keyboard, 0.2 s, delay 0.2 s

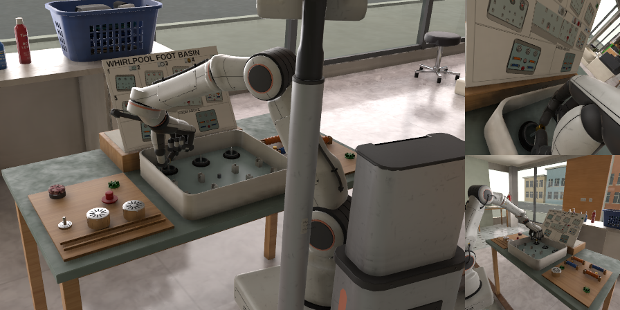R -180 712 1478, 3 100 7, 40 -8 91, 0, tips 24 50 154, 27 80 157, 9 63 90, -15 60 80, -31 60 73. Base. Camera 754, 1 42 91, 100 -2 0

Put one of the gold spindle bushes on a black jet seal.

> f8 thumb 1 0 0 middle 0 1 -1
